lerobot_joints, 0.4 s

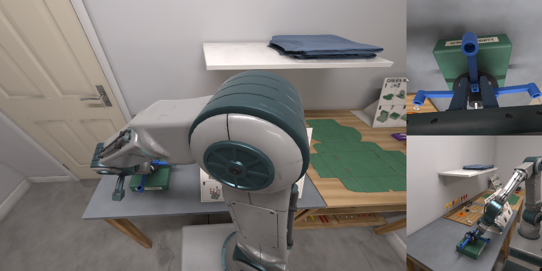R joints -59 11 5 118 -32 46 -94, 328 363 122, 40 -1 -92, 1 100 -1, 19. Torso joints 460. Base. Camera 6 146 616, 72 -4 -69, -5 -100 0
{"j1.pos": -59.0, "j2.pos": 11.0, "j3.pos": 5.4, "j4.pos": 117.8, "j5.pos": -32.4, "j6.pos": 45.7, "j7.pos": -93.6, "grip.pos": 17, "t1.pos": 460.4, "forward.pos": 0.0, "left.pos": 0.0, "turn_left.pos": 0.0}

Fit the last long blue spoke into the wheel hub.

{"j1.pos": -57.5, "j2.pos": 7.9, "j3.pos": 5.7, "j4.pos": 114.6, "j5.pos": -29.5, "j6.pos": 50.4, "j7.pos": -97.1, "grip.pos": 17, "t1.pos": 460.4, "forward.pos": -0.1, "left.pos": 0.1, "turn_left.pos": 0.0}
